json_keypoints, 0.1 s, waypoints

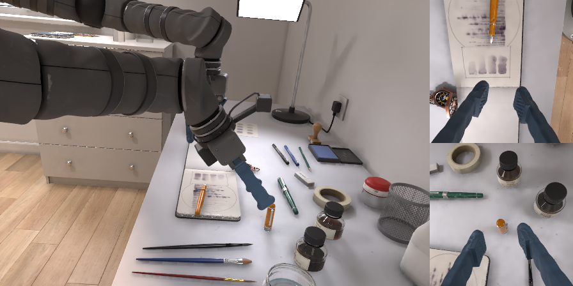R 767 5 96, 59 12 -80, 21 -98 0, 45. L 660 217 113, -1 0 -100, -98 22 1, 36. Camera 636 -484 400, 8 92 -39, 100 -5 8
{"right": {"points": [696.3, -10.2, 191.6, 760.2, 36.3, 95.6, 773.6, -26.9, 95.7]}, "left": {"points": [661.0, 216.8, 232.8, 633.1, 223.0, 113.0, 687.4, 210.7, 112.6]}}

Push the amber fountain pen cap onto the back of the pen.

{"right": {"points": [696.1, -10.6, 190.7, 760.2, 36.0, 94.9, 773.5, -27.2, 94.9]}, "left": {"points": [665.8, 212.6, 221.7, 638.3, 217.4, 101.7, 693.3, 209.2, 101.7]}}
